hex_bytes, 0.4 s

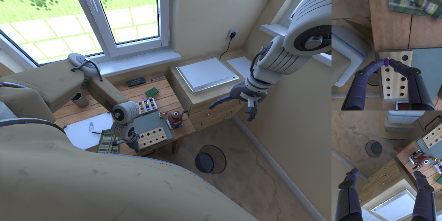R 255 375 229, 0 100 0, -93 0 37, 126, tips 0 -74 146, 0 74 147. L -160 628 168, 0 100 0, -37 0 93, 7, tips 0 12 146, 0 -12 147. Base. Camera 672, 0 84 54, 100 0 0

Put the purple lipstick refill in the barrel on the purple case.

8008008008008008000008008008008008008007B186E635800800800FFF800800800800800800800800800
